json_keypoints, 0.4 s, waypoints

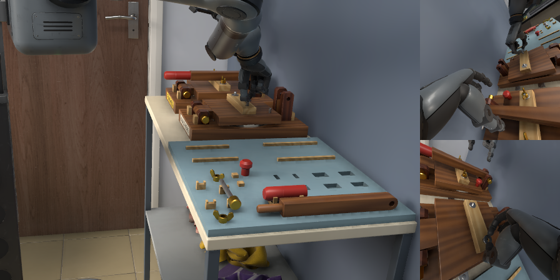R 552 -61 900, -2 -1 -100, 84 54 -2, 6, tips 17 29 108, 25 59 109, 6 44 65, -13 41 58. L 652 235 978, 8 -19 -98, -38 90 -21, 56, tips 17 3 124, 28 -95 125, 6 -44 75, -13 -41 66. Base. Camera -92 -1167 1246, 41 85 -34, 91 -41 6
{"right": {"points": [554.6, -60.3, 1020.2, 541.1, -68.4, 900.5, 563.3, -54.4, 900.0], "thumb": [17.1, 29.0, 107.8], "index": [25.1, 59.4, 108.7], "middle": [5.6, 44.0, 65.3], "ring": [-13.4, 41.1, 58.4]}, "left": {"points": [642.6, 258.5, 1095.6, 637.5, 269.2, 970.4, 666.6, 201.1, 986.2], "thumb": [16.8, 2.8, 123.6], "index": [28.0, -95.1, 125.0], "middle": [5.6, -43.8, 75.0], "ring": [-13.2, -40.8, 66.4]}, "base": [0.0, 0.0, 0.000]}

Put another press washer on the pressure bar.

{"right": {"points": [552.6, -63.1, 1016.7, 543.3, -68.0, 896.7, 560.2, -57.3, 896.7], "thumb": [17.4, 32.9, 106.4], "index": [24.1, 55.6, 106.8], "middle": [5.6, 44.0, 65.2], "ring": [-13.2, 41.2, 58.4]}, "left": {"points": [642.1, 257.3, 1095.9, 637.0, 268.2, 970.6, 666.0, 200.0, 986.5], "thumb": [17.3, 2.2, 123.6], "index": [28.5, -95.8, 124.9], "middle": [5.6, -43.9, 75.1]}, "base": [0.1, 0.0, -0.001]}
